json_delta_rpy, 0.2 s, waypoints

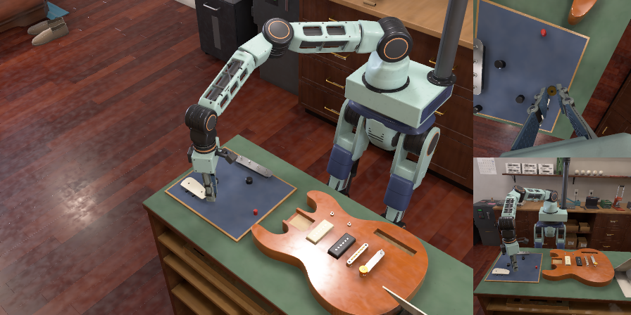R 655 -189 914, 0 0 -100, 84 54 0, 21. Base. Camera 1390 715 2097, -51 -54 -67, -68 73 -7

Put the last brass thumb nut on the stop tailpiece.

{"arm": {"position": {"x": 0.0, "y": -0.1, "z": 5.4}, "rotation": {"roll": 0.2, "pitch": 0.1, "yaw": -0.3}, "grip": 0.09}, "base": {"forward": 0.4, "left": 0.3, "turn_left": 0.0}}
